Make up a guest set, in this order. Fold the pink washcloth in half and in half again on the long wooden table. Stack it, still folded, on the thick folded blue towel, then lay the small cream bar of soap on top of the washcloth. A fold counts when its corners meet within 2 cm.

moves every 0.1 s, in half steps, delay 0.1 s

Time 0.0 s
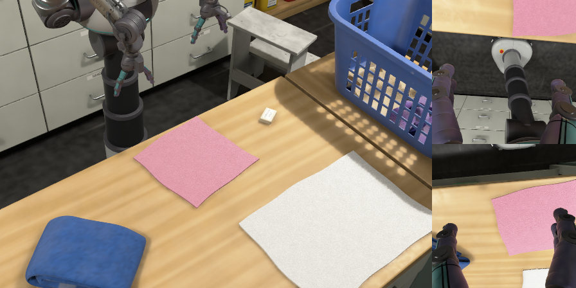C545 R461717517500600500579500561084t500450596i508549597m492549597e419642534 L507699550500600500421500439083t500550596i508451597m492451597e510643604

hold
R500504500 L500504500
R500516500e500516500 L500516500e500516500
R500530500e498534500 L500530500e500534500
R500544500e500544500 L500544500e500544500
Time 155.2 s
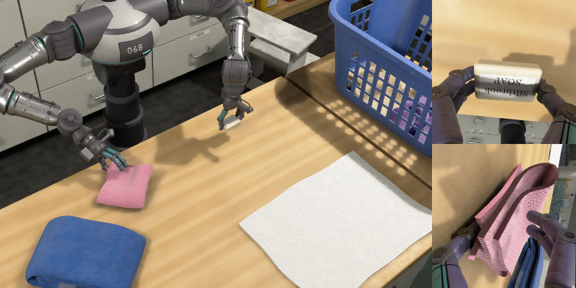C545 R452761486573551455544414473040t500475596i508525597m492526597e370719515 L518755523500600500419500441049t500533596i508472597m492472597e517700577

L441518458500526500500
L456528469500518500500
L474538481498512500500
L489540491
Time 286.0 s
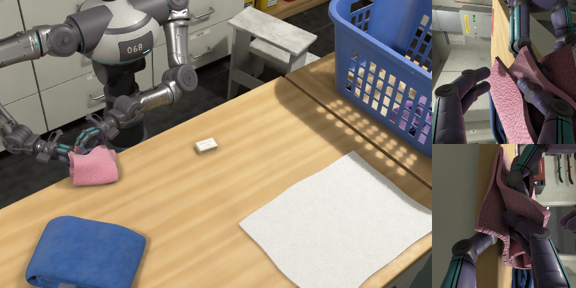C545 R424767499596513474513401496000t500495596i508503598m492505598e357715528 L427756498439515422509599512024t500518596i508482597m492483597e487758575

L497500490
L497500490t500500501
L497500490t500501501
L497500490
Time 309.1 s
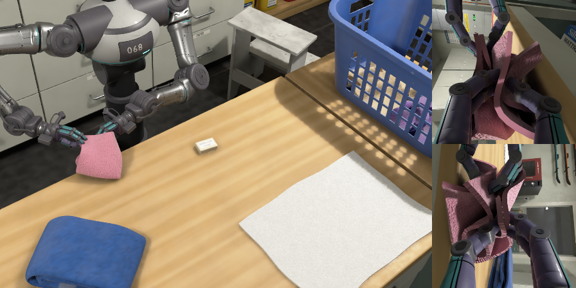C545 R428750500596514474513401496002t500492598i508504599m492505598e356704533 L439755504439515422509599512002t500507594i508494596m492493595e497761581

R522488496 L518480484
R512504501 L513496491
R503518506 L508512497
R499524506 L500522502
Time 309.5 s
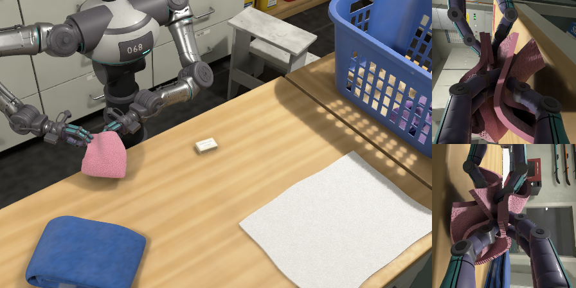C545 R431751500596513474513401496002t500492598i508505599m492504598e356706532 L442755502439515422509599512002t500507594i508494595m492493596e499759580

R495524507 L496524504
R490522505 L490524505
R489520505 L487520505
R484518504 L484518504
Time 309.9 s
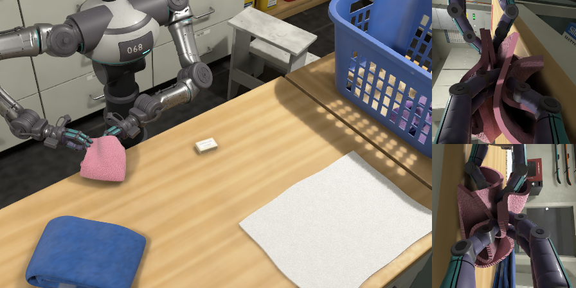C545 R430756501596513474513401496002t500492598i508505599m492505598e356708531 L440759503439515422509599512002t500507594i508494595m492493596e498761582

R484516504 L482516504
R484514504 L482516504
R482512504 L482514502
R482512502 L482514502
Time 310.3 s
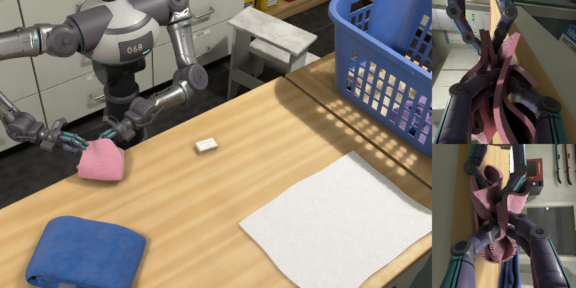C545 R426759502596514474513401496002t500492598i508505599m492505598e356709531 L436763504439515422509599512002t500507594i508494595m492493596e494763582

R482512500 L482514502
R482510500 L482514500
R482508500 L482512500
R484506500 L482510500
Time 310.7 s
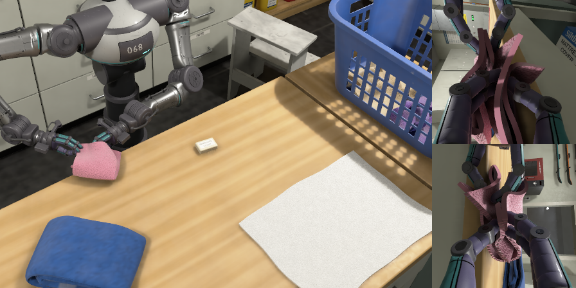C545 R422761502596513474513401496002t500492598i508504599m492505598e356709531 L432766504439515422509599512002t500507594i508494595m492493596e490764582

R484506500 L484510498
R490504499 L490506499
hold
hold
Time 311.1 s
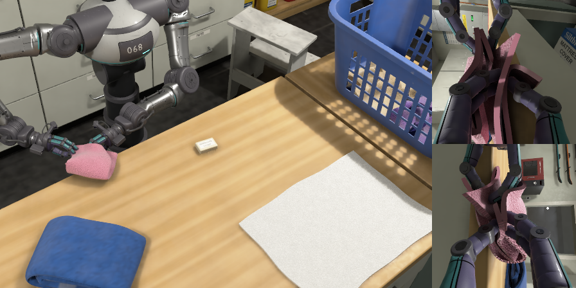C545 R420762502596514474513401496002t500492598i508504599m492505598e356709531 L430767504439515422509599512002t500507594i508494595m492493596e488764582

hold
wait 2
R496484504 L496482502
R495466507 L494464505
R495460507 L493460507
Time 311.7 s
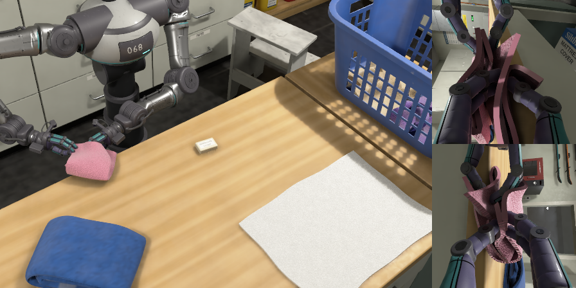C545 R419757502596514474513401496002t500492598i508504599m492505598e356706532 L429762504439515422509599512002t500507594i508494595m492493596e488764582

R496464504 L497462506
R498466502e502468514 L498464502
R500466502e505468511 L500464500
R500464500 L500464500
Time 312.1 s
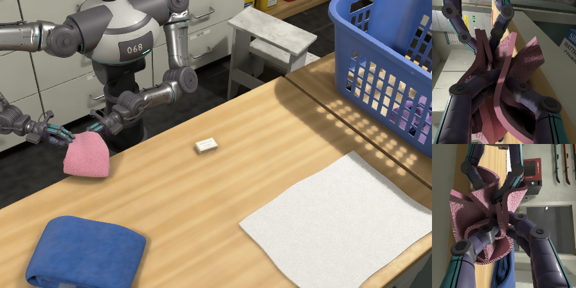C545 R419751503596514474513401496002t500492598i508505599m492505598e356699536 L429756505439515422509599512002t500507594i508494595m492493596e487764581

R502462498 L500462500
R504460498 L502458498
R506456495 L504456496
R508452495 L506454495
